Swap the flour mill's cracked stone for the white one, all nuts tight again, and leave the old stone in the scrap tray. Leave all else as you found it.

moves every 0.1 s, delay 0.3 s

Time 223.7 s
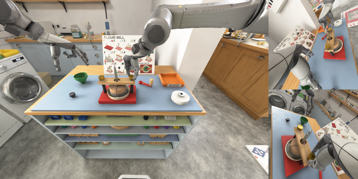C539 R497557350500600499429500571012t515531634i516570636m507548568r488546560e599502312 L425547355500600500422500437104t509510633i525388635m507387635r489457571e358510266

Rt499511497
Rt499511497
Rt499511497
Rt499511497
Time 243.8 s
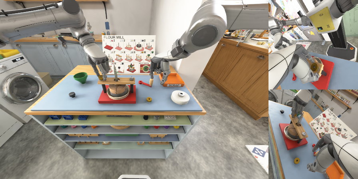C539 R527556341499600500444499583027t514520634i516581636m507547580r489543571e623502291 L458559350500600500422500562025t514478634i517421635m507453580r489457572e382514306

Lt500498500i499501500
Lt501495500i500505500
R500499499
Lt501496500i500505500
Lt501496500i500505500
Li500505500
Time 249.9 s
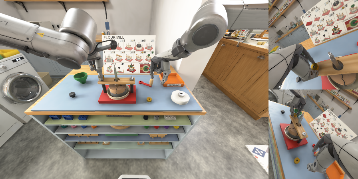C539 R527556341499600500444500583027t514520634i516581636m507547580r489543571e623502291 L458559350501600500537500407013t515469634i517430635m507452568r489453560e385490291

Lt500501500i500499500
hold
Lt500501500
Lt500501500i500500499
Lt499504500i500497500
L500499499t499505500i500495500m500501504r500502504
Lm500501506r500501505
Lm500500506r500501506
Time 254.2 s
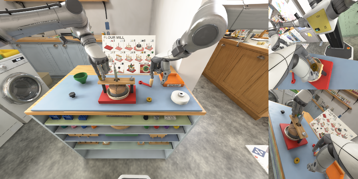C539 R527556341499600500444500583027t514520634i516581636m507547580r489543571e623502291 L458559350499600500426499567015t515472634i516429636m507453580r489457571e383513307

Lt501490498m500500497r500500497
L500499499500497500500t500490498m500500497r500500497
L500499499500491500500t500490498m500500497r500500497
L500499499500480500500t501490498m500500497r500499497
L499498499500467500500t501490498m500500497r500499497e481492477
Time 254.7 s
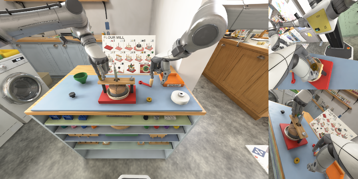C539 R527556341499600500444500583027t514520634i516581636m507547580r489543571e623502291 L458559350499600500426499567014t515471634i517430635m507453575r489456567e383513307

L499498499501459499500t501491498i501509498m500500497r500499497
L499498498501457499500t501490498i501510498m500500497r500499497
L500498498501457499500t500490497i501511497m500499497e481488467
L500499499501456500500t501490498r500499499
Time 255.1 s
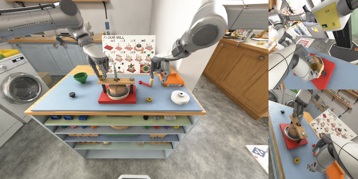C539 R527556341499600500444500583027t514520634i516581636m507547580r489543571e623502291 L458559350498600499408499538013t515470634i517429635m507453571r489456563e376511298

L500499499501456500500t501490498r500499499
L500498498501456499500t501491498
L500499498501457499500e496487480
L500499499501457500500t501490497
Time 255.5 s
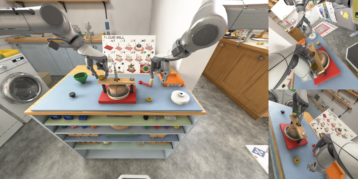C539 R527556341499600500444500583027t514520634i516581636m507547580r489543571e623502291 L458559350498600499403498478014t515470634i516429635m507452568r489454561e370505286

L500499498501457500500t501491498
L500499498501456500500t501491498
L500499498501456500500t501491498
L500499498501456501500t500491498e521483516
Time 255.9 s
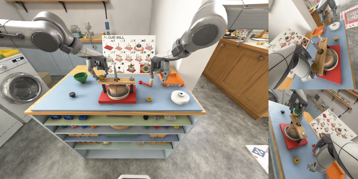C539 R527556341499600500444500583027t514520634i516581636m507547580r489543571e623502291 L458559351499600498433498425014t515470634i516429635m507452568r489454560e369501280

L500499498501456501500t500491498
L500499498501456501500t500492498
L500499498501463501500t500492498e533480519
L500498498500474501500t500492498
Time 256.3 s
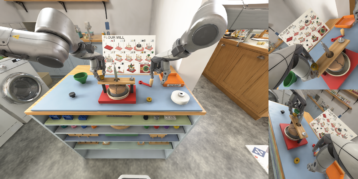C539 R527556341499600500444500583027t514520634i516581636m507547580r489543571e623502291 L458559350501600499489499401013t515469634i516429635m507452568r489454560e376495285

L500498498500486501500t500492498
Lt500492498
Lt500492498
L499499498500499501500t500492498
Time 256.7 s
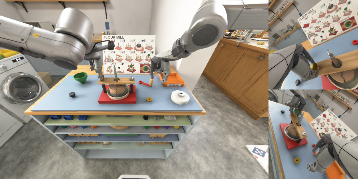C539 R527556341499600500444500583027t514520634i516581636m507547580r489543571e623502291 L458559350502600499534499406013t515469634i516428635m507452568r489454560e385489290

Lt500492498
Lt500492498i502510498
Lt500496499i501505499
Lt500501500i499500500
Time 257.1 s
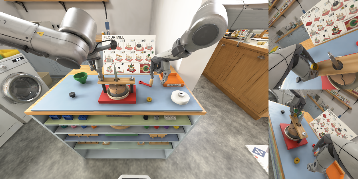C539 R527556341499600500444500583027t514520634i516581636m507547580r489543571e623502291 L458559350501600500537499407013t515469634i516429635m507452568r489454560e386488290

Li499500500
Lt500501500i500499500
L500499499t500501500
Lt499502500i500499500
Lt499504500i500496499
hold
Li500498500m500501503r500501503
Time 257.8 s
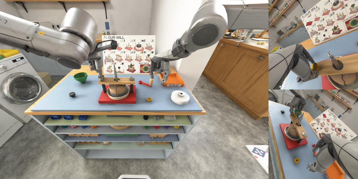C539 R527556341499600500444500583027t514520634i516581636m507547580r489543571e623502291 L458559350500600500537499407016t515471634i516426636m507452568r489454560e386488291

Lt500502500m500501506r500501506
L500499499500504500500m500500506r500501506
L500499499500510500500m499500507r500501506
L499499499500520500500m499500506r500501505
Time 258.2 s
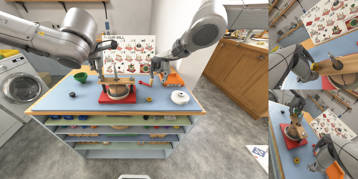C539 R527556341499600500444500583027t514520634i516581636m507547580r489543571e623502291 L458559350500600500537499407021t514475634i516423635m507453571r489455563e386488291

L499500498500532500500m500501504r500501504
L499500499500540499500m500500502e469521481
L499499499500543499500m500500502
L499499499500544499500r500500501
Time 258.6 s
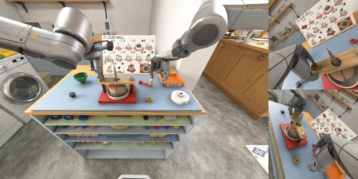C539 R527556341499600500444500583027t514520634i516581636m507547580r489543571e623502291 L458559350500600499510499401022t514476634i516423635m507453579r489456570e379493287

L500499499500544499500
L500499500500544499500
L500499500500543499500e495507500
L500499499500543499500
